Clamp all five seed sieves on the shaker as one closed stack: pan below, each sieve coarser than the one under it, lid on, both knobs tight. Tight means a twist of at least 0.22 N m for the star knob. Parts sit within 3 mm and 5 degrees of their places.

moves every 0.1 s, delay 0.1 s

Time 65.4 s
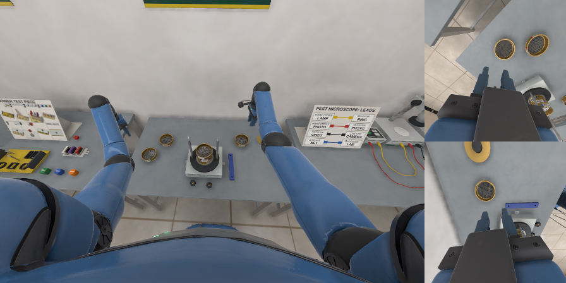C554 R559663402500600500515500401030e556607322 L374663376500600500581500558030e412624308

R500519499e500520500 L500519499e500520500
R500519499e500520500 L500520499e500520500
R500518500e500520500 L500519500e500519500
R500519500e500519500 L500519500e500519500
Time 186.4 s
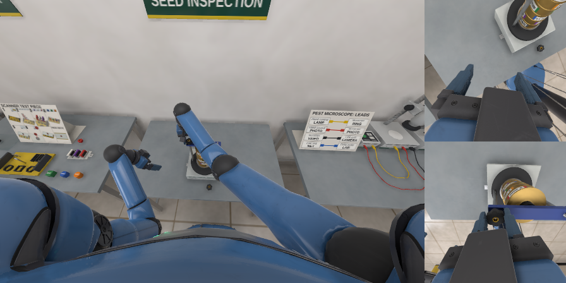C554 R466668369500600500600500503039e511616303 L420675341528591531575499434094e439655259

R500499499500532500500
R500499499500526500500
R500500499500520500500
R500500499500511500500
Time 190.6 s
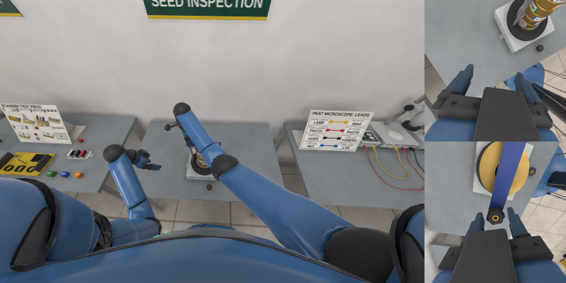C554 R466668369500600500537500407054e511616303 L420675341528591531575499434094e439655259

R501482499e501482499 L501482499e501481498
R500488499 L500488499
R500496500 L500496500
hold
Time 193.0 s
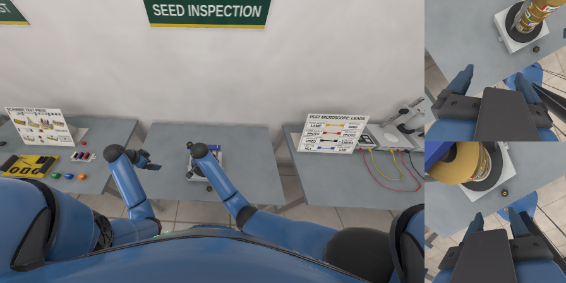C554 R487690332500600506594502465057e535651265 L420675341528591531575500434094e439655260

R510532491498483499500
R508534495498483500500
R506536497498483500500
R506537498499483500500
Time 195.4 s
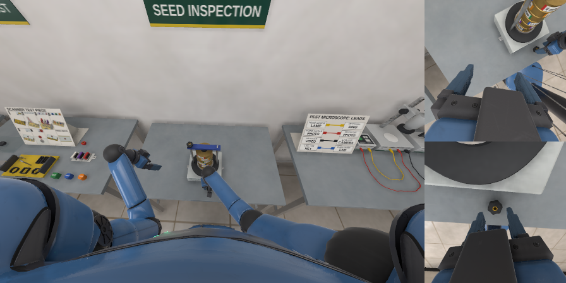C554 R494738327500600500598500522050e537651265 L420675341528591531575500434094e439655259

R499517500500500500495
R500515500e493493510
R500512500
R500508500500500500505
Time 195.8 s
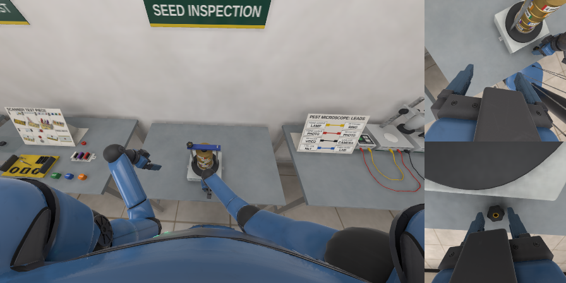C554 R494747327500600500598500522053e533649270 L420675341528591531575500434094e439655259

R500505500
hold
hold
R500499500500500500460
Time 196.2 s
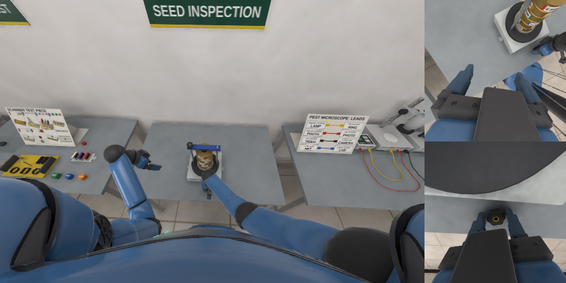C554 R494749327500600500598500522048e533648271 L420675341528591531575500434094e439655259

R500500499500500500460
R500500499500500500465
hold
R500500500
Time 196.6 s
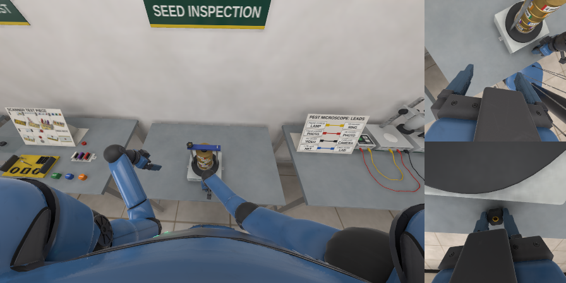C554 R494749327500600500598500522034e533648271 L420675341528591531575500434094e439655259

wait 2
R500496500500499501500
R501491500500498500500
R502483499500495500500
R501476500500492500500
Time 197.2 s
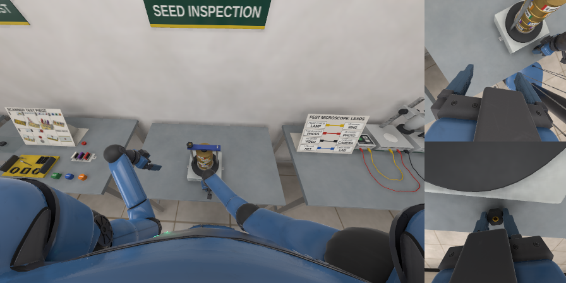C554 R494746327500600500597500524034e535650268 L420675341528591531575499434094e439655259

R502473500500487500500
R503473501501483499500
R502475502501482499500
R502478502500482500500
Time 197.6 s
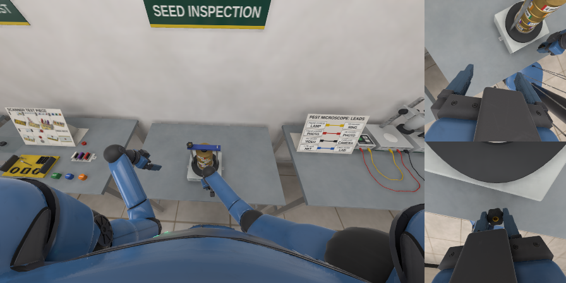C554 R495736327500600501591500541034e538652264 L420675341528591531575499434094e439655259

R502479502500481500500
R503480502501481499500
R504479502501482499500
R504479501500482499500
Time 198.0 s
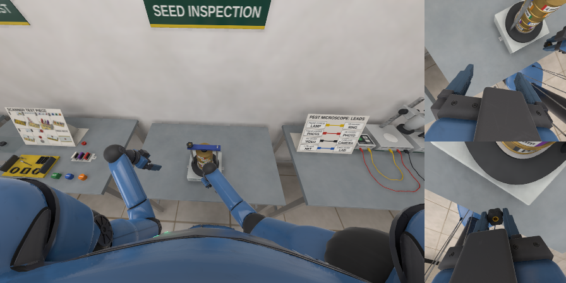C554 R496726328500600502576499566034e540652261 L420675341528591531575499434094e439655259

R503479502500482500500
R503478503501482500500
R503478502501482499500
R503480501501482499500
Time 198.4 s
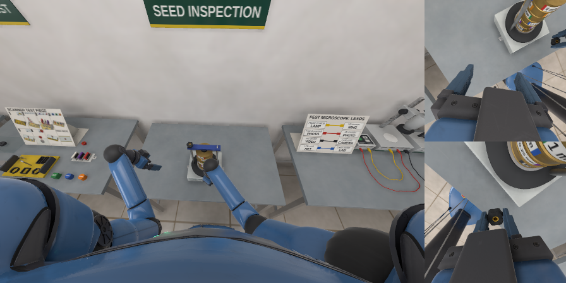C554 R497717329500600503554498584034e541653260 L420675341528591531575500434094e439655259

R503480503501482499500
R504479504501482498500
R504479506502482498500
R503479506502482498500
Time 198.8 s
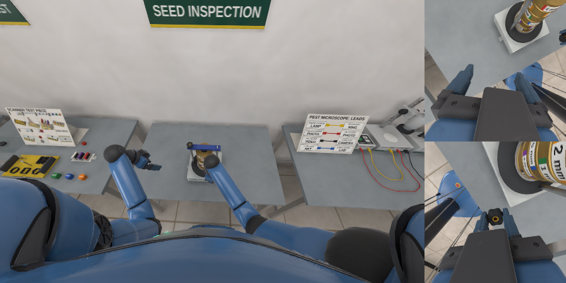C554 R499707330501600505529495596034e541653260 L420675341528591531575500434094e439655259

R503479506502482498500
R504480506503482498500
R503481506503482498500
R503481505502482497500
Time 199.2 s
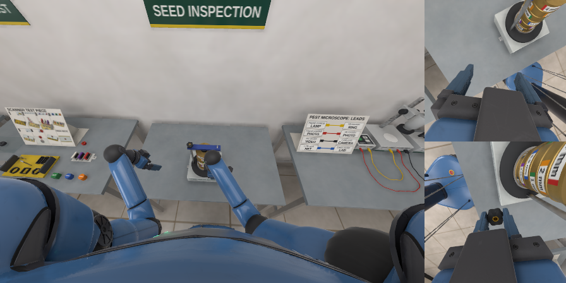C554 R501697333502600510497491600034e541653261 L420675341528591531575499434094e439655259

R503480506502482497500
R504479506502482498500
R504479506502482498500
R504479506502482498500
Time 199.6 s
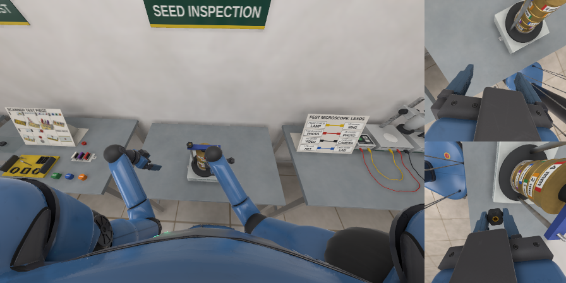C554 R502688335502599513469488594034e541652262 L420675341528591531575499434094e439655259

R504479506502482498500
R503481507502482498500
R503484509502482497500
R502487511501483497500
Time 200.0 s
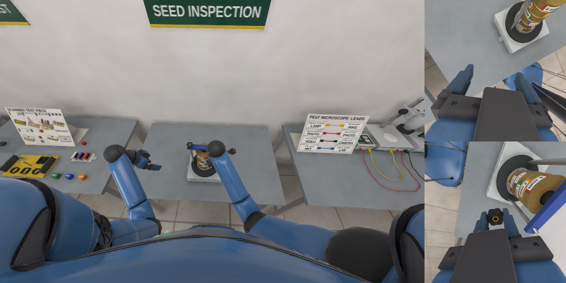C554 R504679339501599517444487581034e540652265 L420675341528591531575500434094e439655259

R502489513500483497500
R502491513500482497500
R502491514501482497500
R501491514501482496500
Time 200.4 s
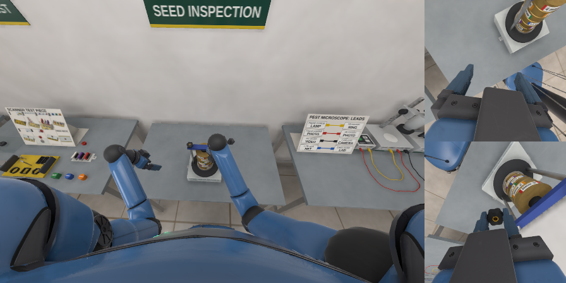C554 R505675344501598518423489563034e538650270 L420675341528591531575500434094e439655259

R501491514500482496500
R502491513500482497500
R502491514500482498500
R502493515498483498500
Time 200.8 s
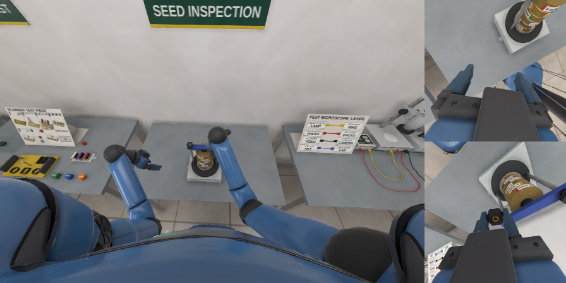C554 R505671350501598518410493542034e537648274 L420675341528591531575500434094e439655259

R502497518496484498500
R501500520494485499500
R501501521492486499500
R501502520492487499500
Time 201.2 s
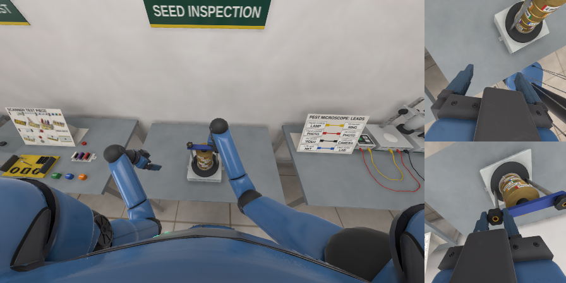C554 R506670358500599512402497518034e535643283 L420675341528591531575500434094e439655259

R501502517494488499500
R502502513496491500500
R501502509497494500500
R501501505498497500500
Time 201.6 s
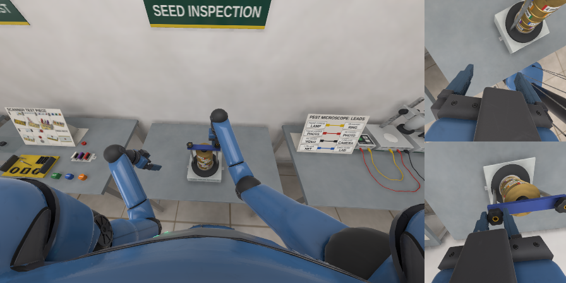C554 R507671366500600501400500500034e534636294 L420675341528591531575499434094e440655259

hold
R500499500500499500500
hold
hold
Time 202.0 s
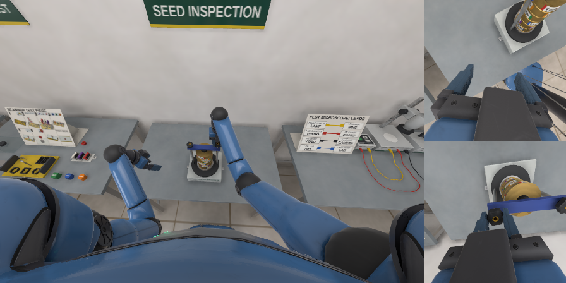C554 R507672367500600500400500497034e534635295 L420675341528591531575500434094e439655259

R500500501
R500501501
R501502501
R501502501
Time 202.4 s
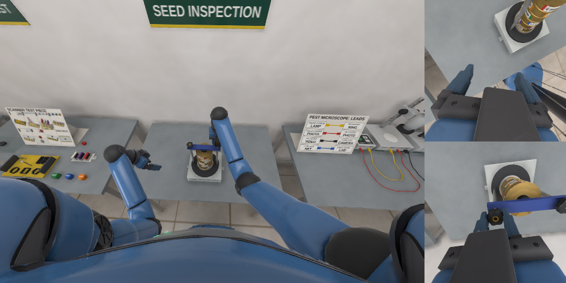C554 R507672367500600500400500497034e534635295 L420675341528591531575499434094e439655259

R500502501500501500500
R500502500500503500500
R500502500500504500500
R500502500500506500500
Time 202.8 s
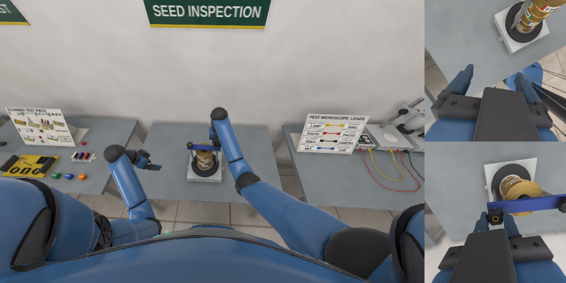C554 R507673367500600500400500499034e534635295 L420675341528591531575500434094e439655259

R500502500500508500500
R500503501500509500500
R500504501500510500500
R500503501501511500500
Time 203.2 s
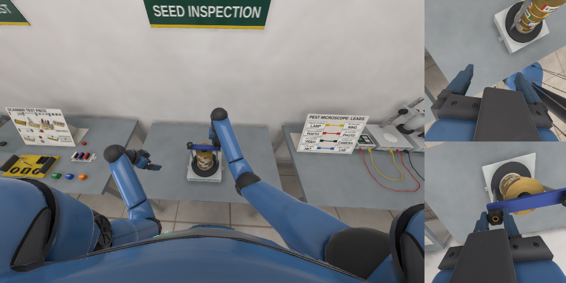C554 R507674368500600499401500512034e534635295 L420675341528591531575500434094e439655259

R500503501501511500500
R500502501500511500500
R500502501500510500500
R500502501500509500500
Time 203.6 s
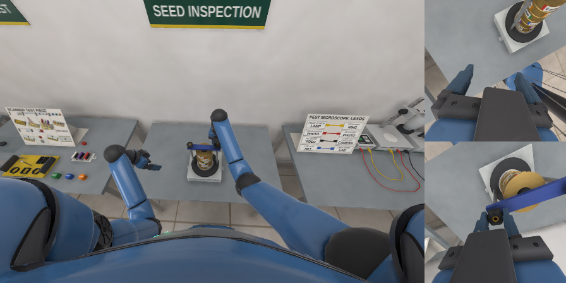C554 R507675368500600499404500529034e534636295 L420675341528591531575500434094e439655259

R500502501501508500500
R500502502501507500500
R500502502501505500500
R500502502501503500500
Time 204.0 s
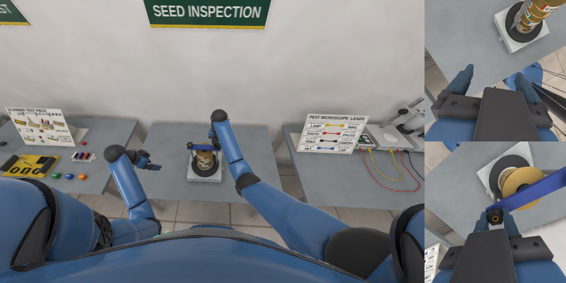C554 R507676368500600499408500538034e534636295 L420675341528591531575500434094e439655260

hold
hold
R500502501500510500500
R499502501500521500500
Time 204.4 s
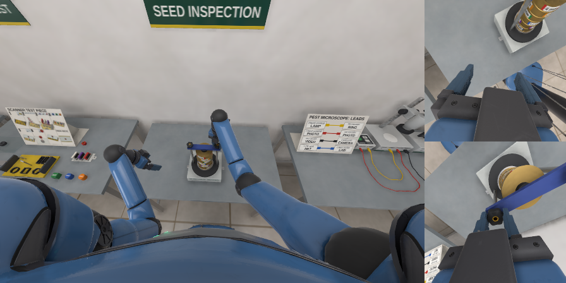C554 R507676368500600500410500543034e534636295 L420675341528591531575500434094e439655260

R499502501500532500500
R499502501500541500500
R499503501500545500500
R499503502500546500500
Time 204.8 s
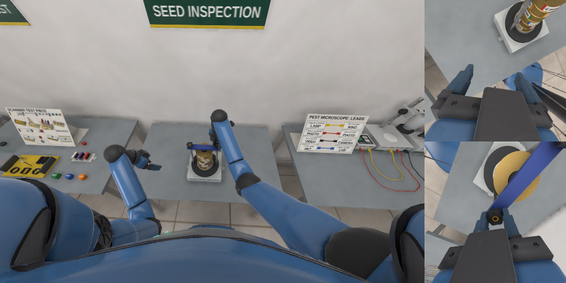C554 R507676368500600500444500583034e534636295 L420675341528591531575500434094e439655260

R499503502500546500500
R499503502500546500500
R499503502500546500500
R499502502500545500500
